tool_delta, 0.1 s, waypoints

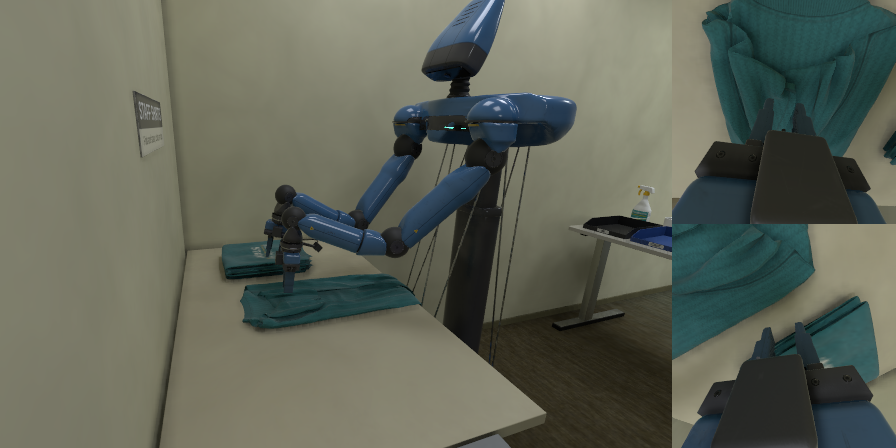R -215 455 1190, -20 98 -7, -98 -20 1, 32. L -141 495 1014, -9 100 -4, -22 2 97, 30. Base. Camera 571, 1 27 96, 100 -3 0

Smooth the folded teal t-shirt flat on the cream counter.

R501500499500500500500 L499518531500496488500 B500500500
